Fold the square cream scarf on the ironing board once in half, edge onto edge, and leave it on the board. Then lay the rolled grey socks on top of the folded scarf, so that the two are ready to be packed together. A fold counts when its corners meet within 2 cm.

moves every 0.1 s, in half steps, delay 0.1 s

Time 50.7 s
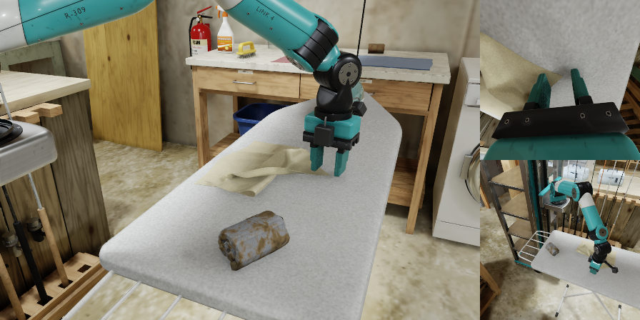C525 R539586425500600500583500444038e479492403

R496514502
R494510503500500500493
R493504505
R493504505500500500491
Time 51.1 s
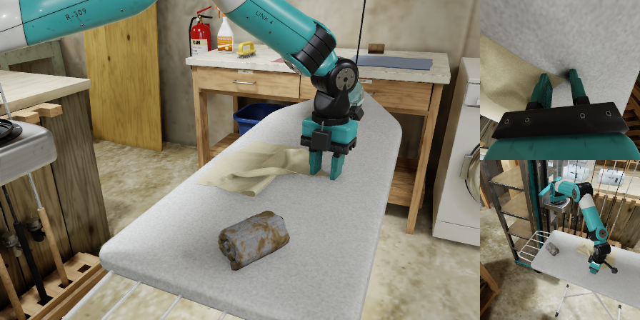C525 R538588425500600500583500444030e479492404

R491504507
R491504505500500500490
R489506507500500500490
R491506505500500500495
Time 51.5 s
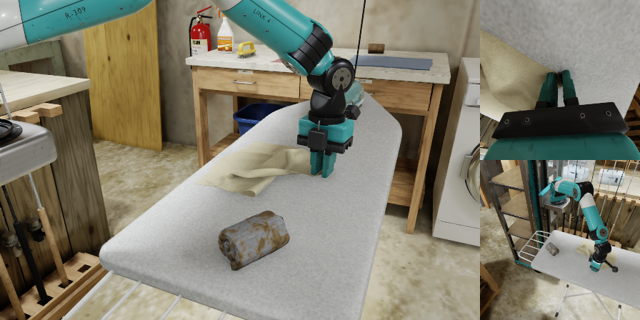C525 R537588426500600500583500444012e478491405

R489506507
R492506503500500500495
R492506503
R496506502
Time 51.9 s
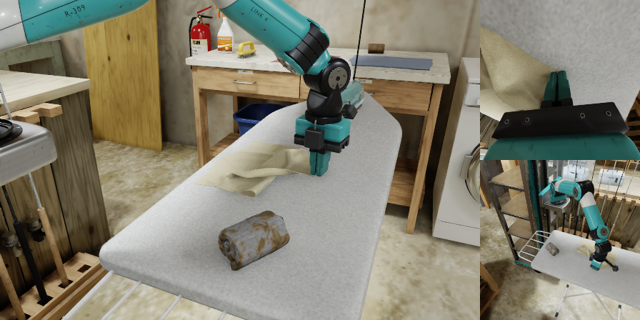C525 R536588427500600500583500444002e477490405

hold
hold
hold
hold
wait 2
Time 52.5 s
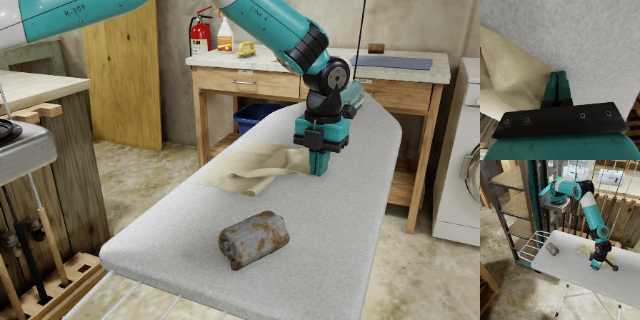C525 R536588427500600500583500444002e477490405

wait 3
R494492501500504500500
R489474505500510500500
R480448518500518500500
R467436533500526500500
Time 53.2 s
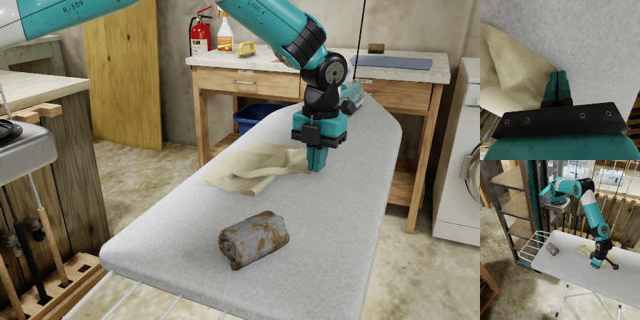C525 R533583429500600500579500439002e475486406

R453438552500530500500
R446450561500530502500
R441466571500530502500
R441480575500532500500
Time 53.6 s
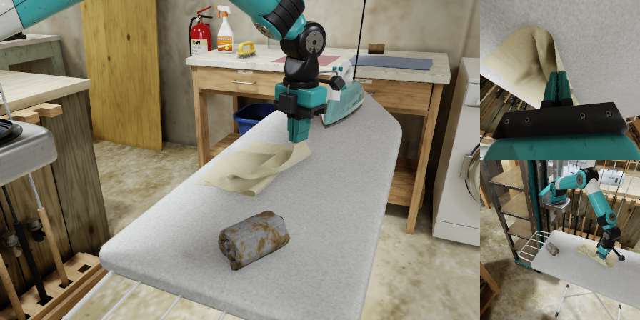C525 R523572441500600500564500423002e467476411

R443496577500532500500
R443508577500530500500
R447528577500530502500
R453542570500530500500
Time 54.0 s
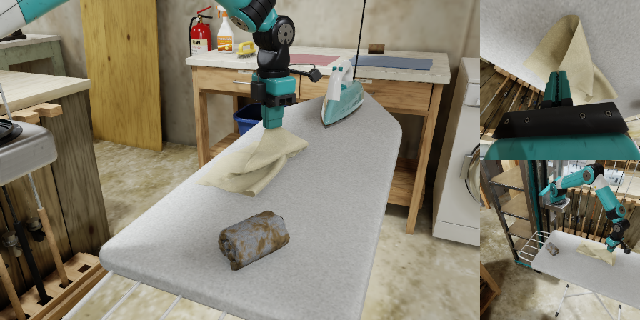C525 R511573457500600499545499411002e461476421

R467552555502530500500
R478552538502526500500
R492546519500518500500
R497534512500512500500
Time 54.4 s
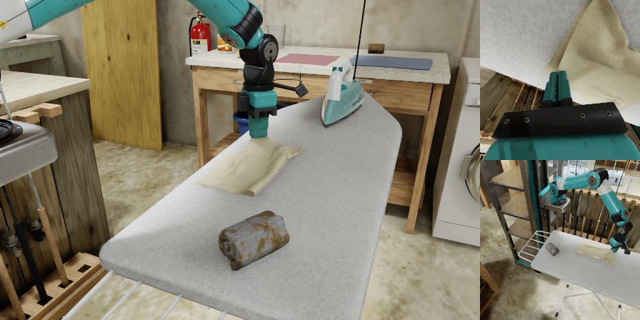C525 R506584466500600500528500404002e461483427

R502518502
hold
hold
R500498500
hold
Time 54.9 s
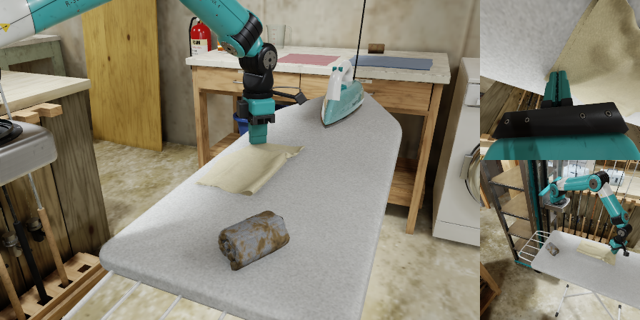C525 R506586466500600500526500403002e461485428

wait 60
R497504512500500500520
R494506522500500500528
R491504529
R491502529
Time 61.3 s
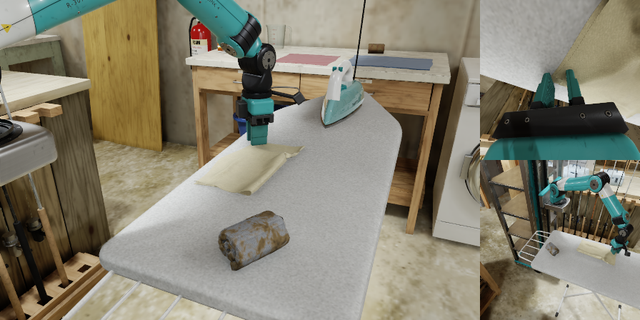C525 R505587470500600500526500403030e461487430

R491502527
R494502520
R497504512
R500506502
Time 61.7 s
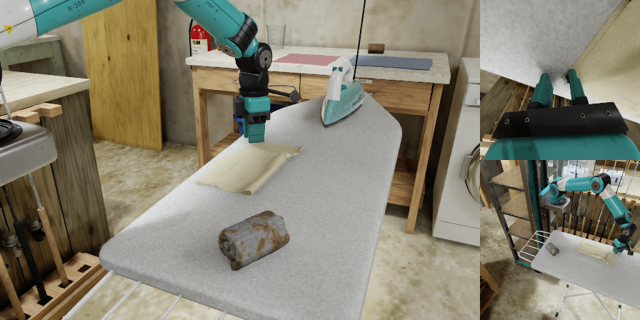C525 R504587474500600500526500403030e460489432

R500504500
hold
hold
R500500500500500500508
R500484496
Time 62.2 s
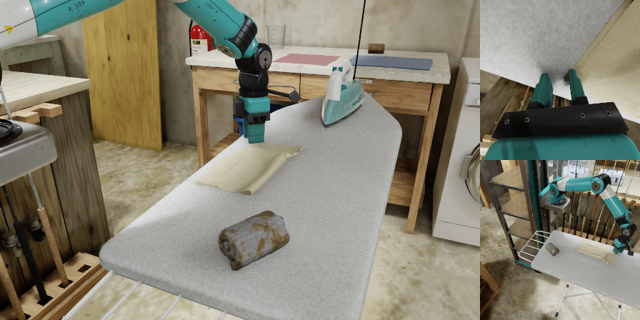C525 R504587474500600500526500403038e460489432

R499464488500500500540
R500442460502498500540
R499434428500496500527
R497442399500492500500
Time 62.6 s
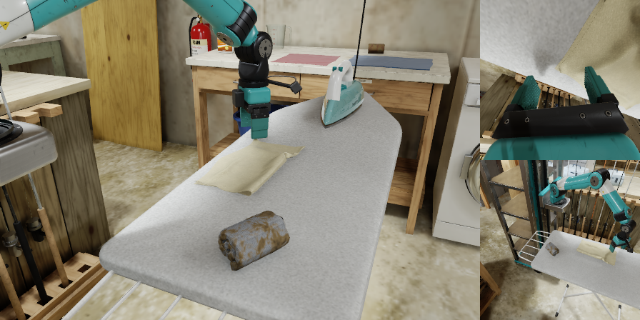C525 R504577466500600500527500404086e458478426

R495458383500488500500
R495470377500488500500
R496478375498488500500
R496482375498488500500
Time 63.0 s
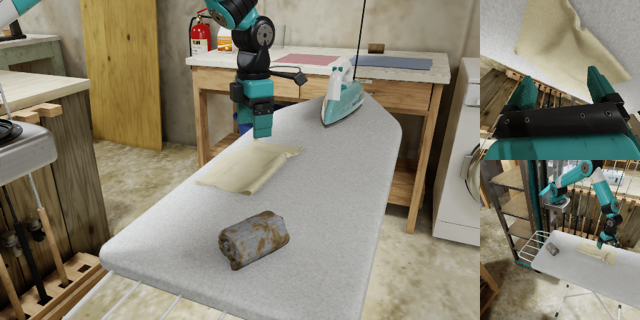C525 R503570442501600500535500406086e457464412

R496488373500488502500
R496490371500488502500
R498492375498488500500
R495494377498488500500
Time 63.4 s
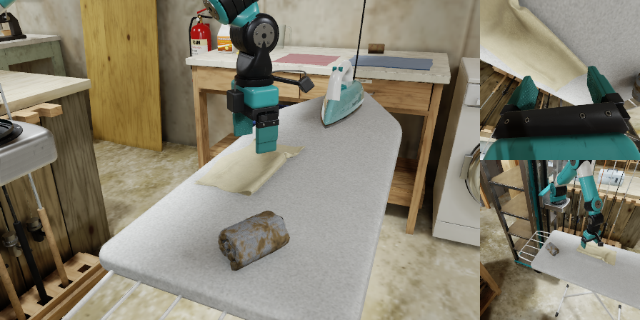C525 R502568416500600500543500410086e456457398

R496496371500488500500
R498498373500488500500
R496500373498488500500
R495502377498488500500
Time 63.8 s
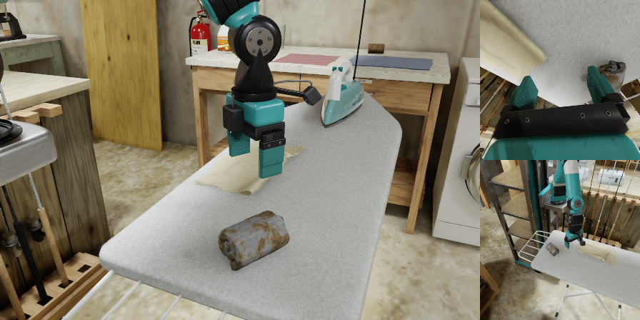C525 R501568389500600500551500414086e456454383

R495504377500488500500
R498506391500492500500
R496508411498494500500
R498508434
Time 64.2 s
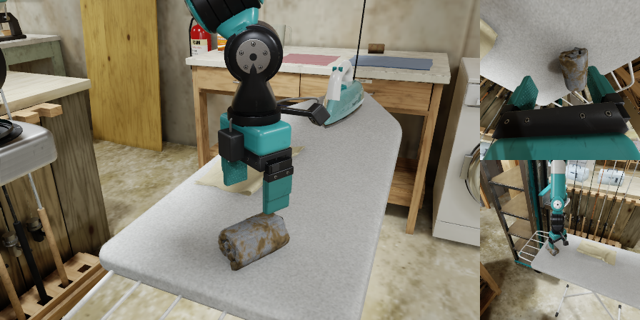C525 R500569366500600500557500418086e457454370

R500508458
R500506478
hold
hold
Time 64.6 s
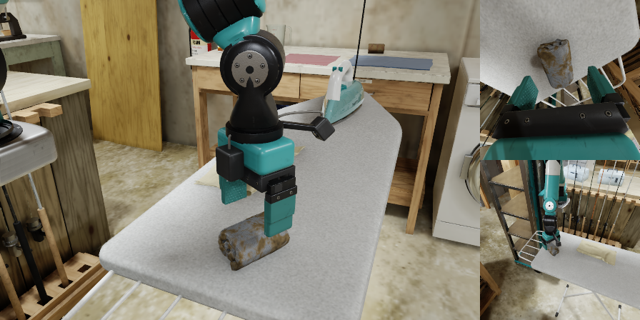C525 R500570360500600500557500418086e457455367

hold
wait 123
R500510502500498500500
R500524504500494500500
R499540506500492500500
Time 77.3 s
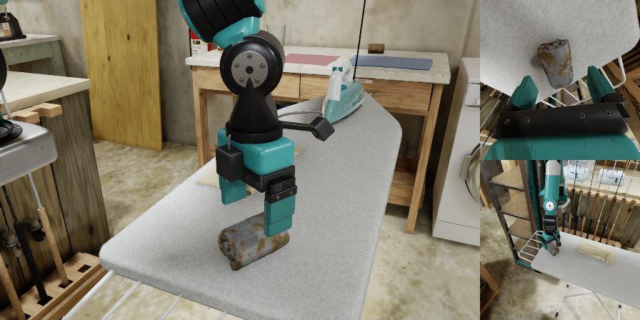C525 R500571361500600500558500419086e459456367

R500548504500494500500
R500550502500496500500
R500546502
R500536502
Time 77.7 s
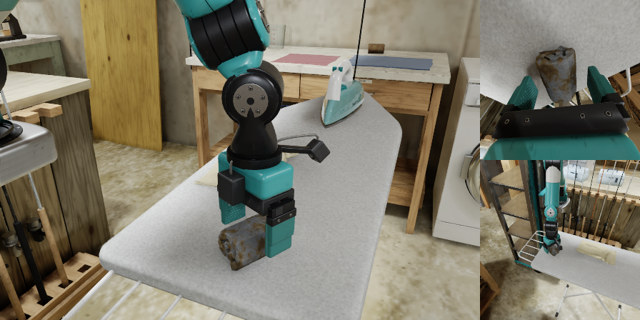C525 R500581362500600500561500421086e465463367

R500524500
hold
R500504500
hold
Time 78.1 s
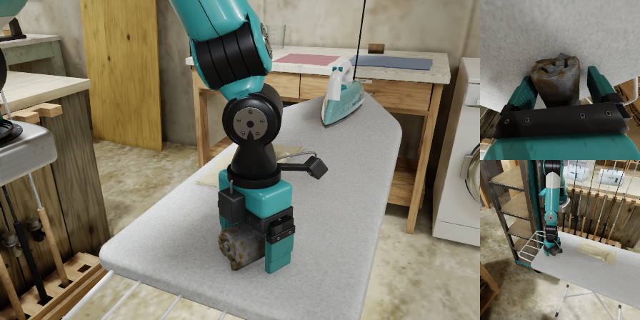C525 R500585362500600500561500421086e467465367

R500500500500500500460
R500498500500500500460
R500500500500500500468
R500500500
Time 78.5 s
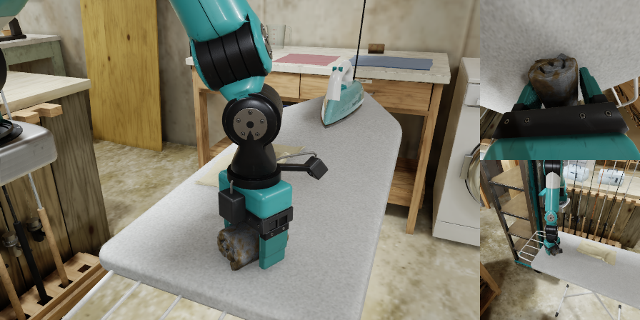C525 R500585362500600500561500421044e467465367

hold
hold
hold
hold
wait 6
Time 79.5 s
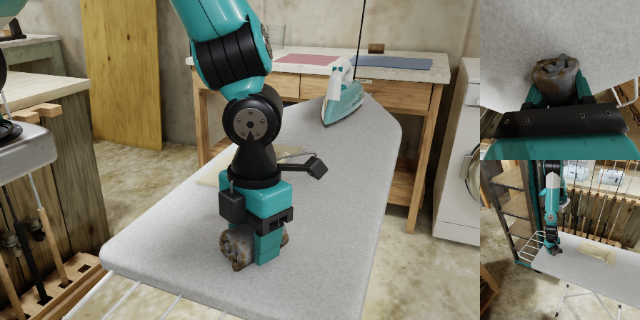C525 R500585362500600500561500421043e467465367

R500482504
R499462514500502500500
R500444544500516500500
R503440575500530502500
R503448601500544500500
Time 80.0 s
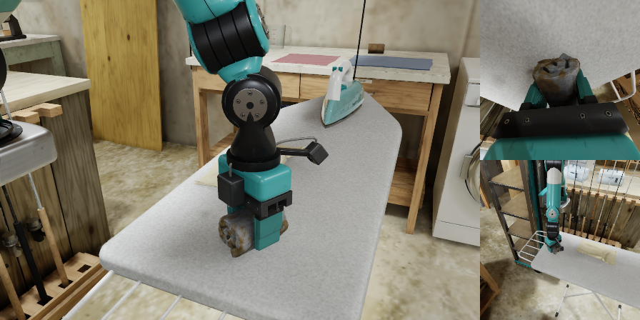C525 R500577368500600500555500417051e461458373

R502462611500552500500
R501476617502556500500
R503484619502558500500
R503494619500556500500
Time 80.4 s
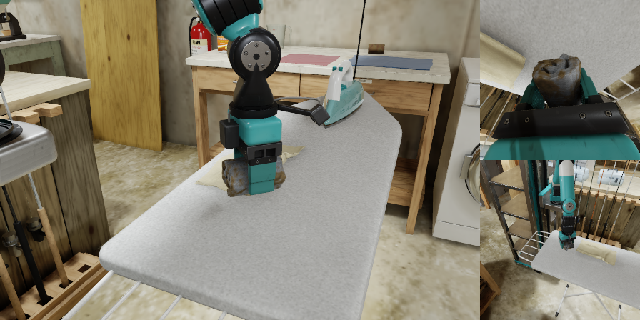C525 R501570391500600500521500402055e457455386

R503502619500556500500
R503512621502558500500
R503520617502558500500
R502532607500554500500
